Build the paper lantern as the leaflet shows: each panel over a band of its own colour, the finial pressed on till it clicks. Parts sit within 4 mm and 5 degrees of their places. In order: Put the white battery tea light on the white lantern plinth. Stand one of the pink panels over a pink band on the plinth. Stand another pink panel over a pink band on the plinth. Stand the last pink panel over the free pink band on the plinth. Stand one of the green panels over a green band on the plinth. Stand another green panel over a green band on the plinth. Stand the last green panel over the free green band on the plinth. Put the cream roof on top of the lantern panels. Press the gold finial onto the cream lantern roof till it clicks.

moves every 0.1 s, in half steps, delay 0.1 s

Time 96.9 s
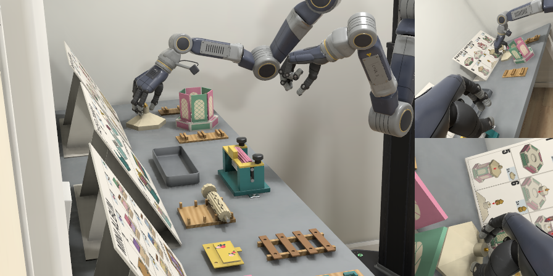C518 R446647786472593523436500423041t515518625i524575625m507575626r491540566l478539559e544619820 L552607681471594517581534451016t515469625i523437626m507438625r490460566l479461559e616631686

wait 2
Rt500506500i500496500m500495500
Rt500507500i500495500m500494500
Ri500495500m500494500
Rt500506500i500495500m500494500
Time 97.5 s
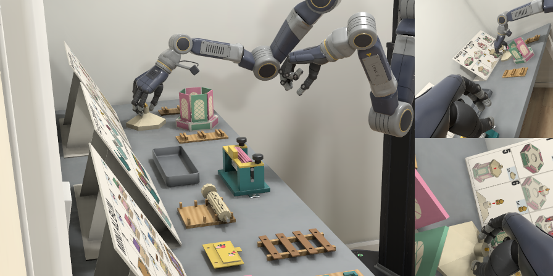C518 R446647786472593523436500423034t515523625i524572625m507571626r491540566l478539559e544619820 L552607681471594517581534451016t515469625i523437626m507438625r490460566l479461559e616631686

Rt500505500i500495500m500494500
Rt500505500i501500500m500494500
Rt500505500i500501500m500494500
Rt500500499m500494500
